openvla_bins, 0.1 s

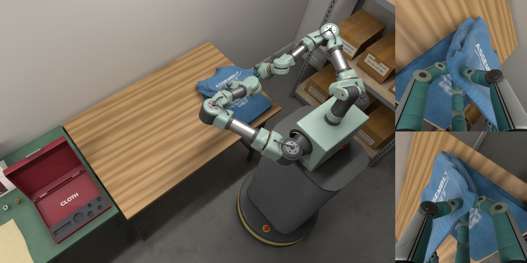R 326 -320 1861, -38 2 93, 50 85 19, 12, tips 0 -4 143, 10 15 147, -14 15 148. L 170 -213 1796, -37 1 93, -49 -85 -19, 13, tips 0 4 143, 14 -15 149, -10 -16 148. Base. Camera 2445, 2 -50 -87

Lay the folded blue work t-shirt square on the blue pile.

132 134 130 126 129 127 0 128 128 128 128 128 128 128 128 128 131 135 130 126 128 128 0 128 128 128 128 128 128 128 128 128 128 128 128
